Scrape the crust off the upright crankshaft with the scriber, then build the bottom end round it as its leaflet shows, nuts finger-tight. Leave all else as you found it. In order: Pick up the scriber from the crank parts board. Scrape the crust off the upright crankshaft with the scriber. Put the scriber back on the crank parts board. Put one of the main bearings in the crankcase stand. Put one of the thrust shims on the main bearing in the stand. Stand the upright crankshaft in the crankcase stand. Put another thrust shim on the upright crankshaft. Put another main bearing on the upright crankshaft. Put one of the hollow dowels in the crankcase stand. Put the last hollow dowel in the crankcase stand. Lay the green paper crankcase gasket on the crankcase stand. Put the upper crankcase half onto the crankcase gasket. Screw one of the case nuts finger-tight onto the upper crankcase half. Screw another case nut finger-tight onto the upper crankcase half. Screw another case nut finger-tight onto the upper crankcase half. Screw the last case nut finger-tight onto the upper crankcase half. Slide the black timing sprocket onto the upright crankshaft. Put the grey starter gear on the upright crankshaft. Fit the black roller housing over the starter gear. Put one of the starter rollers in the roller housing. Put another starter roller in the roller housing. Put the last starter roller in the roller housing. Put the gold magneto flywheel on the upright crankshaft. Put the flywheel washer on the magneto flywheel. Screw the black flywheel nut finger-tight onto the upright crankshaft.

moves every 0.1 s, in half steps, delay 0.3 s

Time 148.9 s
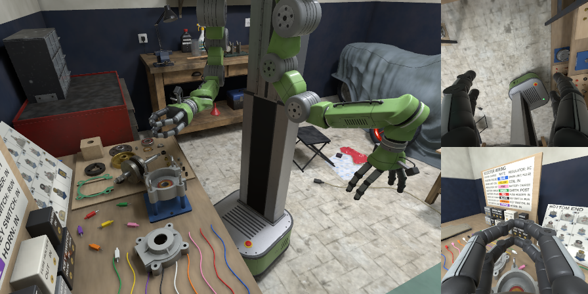C531 R452586419452502412412500548000t518496645i518505646m482504646r482495646e493583550 L618628398500600500402500480126t518574647i518426647m482426647r482574647e572584457

hold
hold
hold
R484510515515504495500t501520488i500469479m500469479r500532479
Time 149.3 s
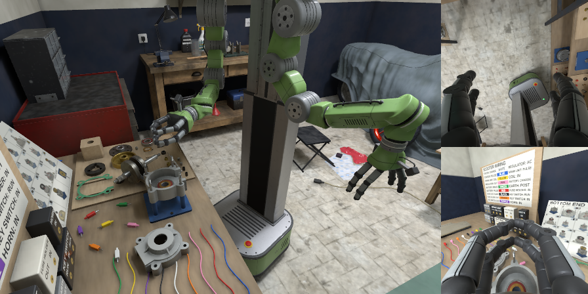C531 R452591418452502412412500548000t518496645i518505646m482504646r482495646e493586550 L618628398500600500402500480126t518574647i518426647m482426647r482574647e572584457

R466522528532508488500t501490502i500501499m500502499r500499499
R456522539544516484500t500454505i500545504m500546504r500456504
R456516543547524481500t500445502i500561501m500560501r500440500
R465512536544538480500t500456498i500553499m500552498e492468463
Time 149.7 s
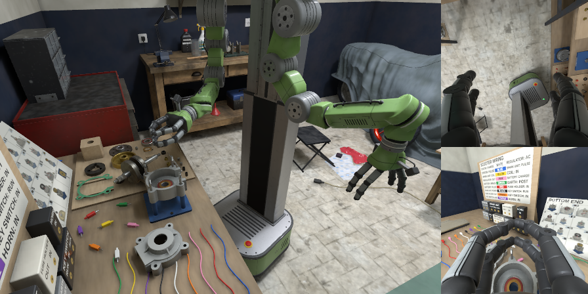C531 R449593420450509414413499550000t518495646i518505646m482504646r482494646e493584550 L618628398500600500402500480126t518574647i518426647m482426647r482574647e572584457

R473510526535554481500t500478496e488502434 Le500498500
R479506518528562481500e488508410
R479502516524566481500e492496395
R481502516522566480500e492484388
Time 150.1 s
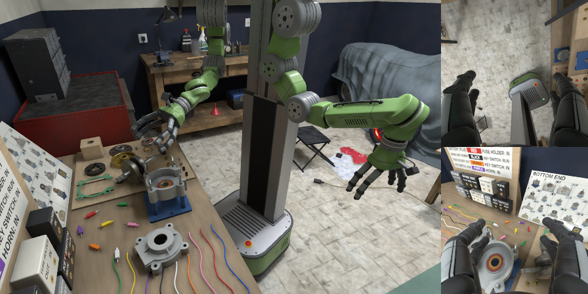C531 R441598428437541433425492566106t518439648i518561648m482560648r482439648e493571548 L618628399500600500402500480126t518574647i518426647m482426647r482574647e572585457

R482500515518566479500e491470386
R480498514515564478500e488462389
R480498514512564479500
R480500514508564477500
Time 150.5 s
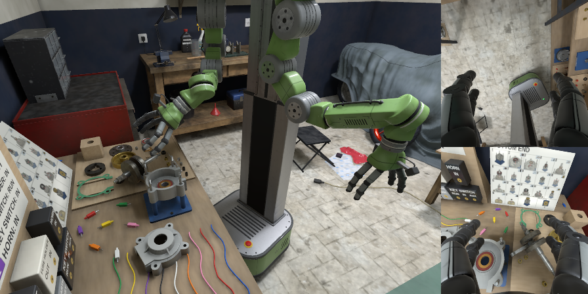C531 R436600433423559474459487590116t518434647i518566647m482566646r482434646e491571529 L618628398500600500402500480126t518574647i518426647m482426647r482574647e572585457

R480500514506564477500
R480498514505562476500
R479500516502560477500
R479500516498560478500e451456437
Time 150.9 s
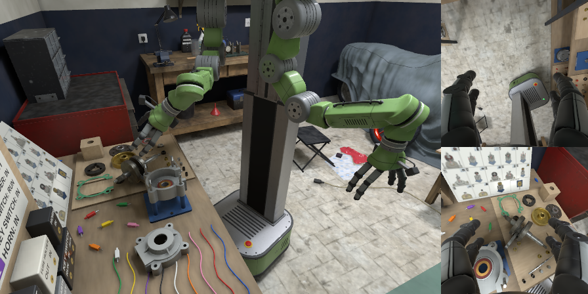C531 R432601436431571513501483598117t518434647i518566647m482566646r482434646e487563507 L618628398500600500402500480126t518574647i518426647m482426647r482574647e572584457

R479500518496560477500e446462446
R479500518493560478500
R479502518492560480500
R479502518490558481500
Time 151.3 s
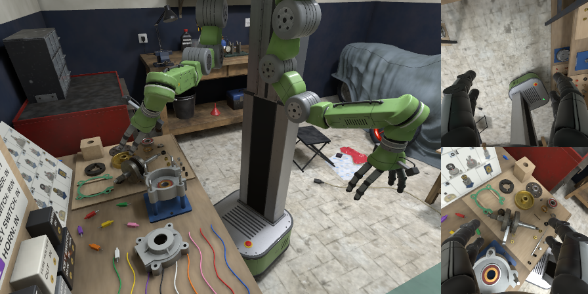C531 R429602440455580539540478589117t518434647i518566647m482566646r482434646e479552491 L618628398500600500402500480126t518574647i518426647m482426647r482574647e572584457

R479502518488558481500
R478502520487560482500
R480502520486560486500
R480502520483560487500
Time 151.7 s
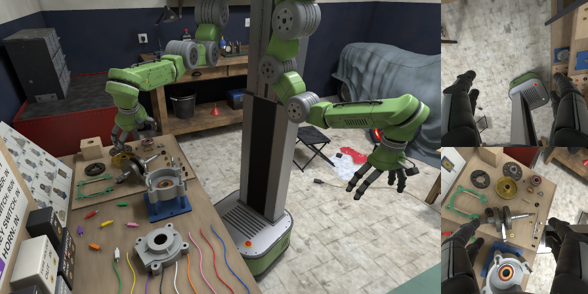C531 R425603443486587547570475566117t518434647i518566647m482566646r482434646e467545484 L618628398500600500402500480126t518574647i518426647m482426647r482574647e572585457

R479504522481560489500
R479502522481560489500
R478504524482560491500
R478504524481562495500
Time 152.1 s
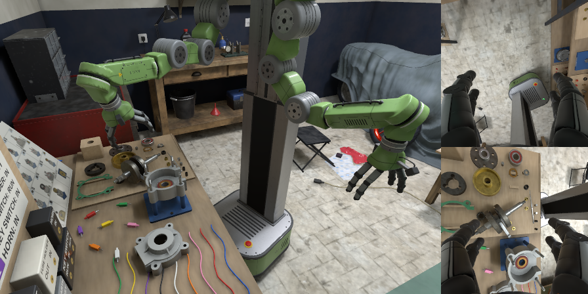C531 R422604446515592537590472533117t518434647i518566647m482566646r482434646e456544487 L618628398500600500402500480126t518574647i518426647m482426647r482574647e572585457

R478506524480564497500e490540560
R478506524480566497500e498546563 Le500496500
R476508523479566499500e505554562 Le500494500
R477512517482568502500e510560555 Le501496498
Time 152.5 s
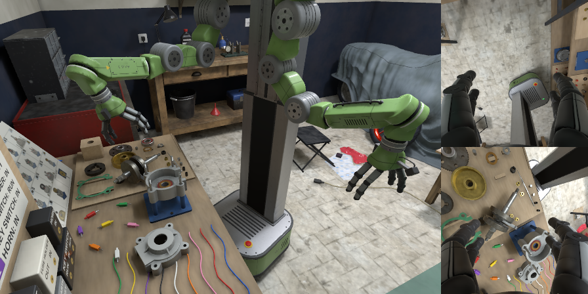C531 R417605450531594514595469496117t518434647i518566647m482566646r482434646e450549497 L618628398500600500402500480126t518574647i518426647m482426647r482574647e572585457

R478510509489564502500
R488506504496542500500
hold
hold
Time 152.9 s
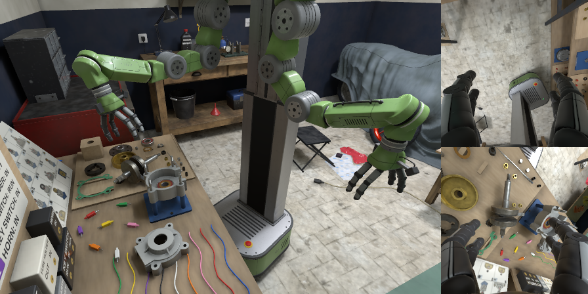C531 R412607452530594485583466456117t518434647i518566647m482566646r482434646e451560509 L618628399500600500402500480126t518574647i518426647m482426647r482574647e572584457

hold
R501500503 L501500503
R501508503 L501508503
R501524503e500528500 L501522503e500524500
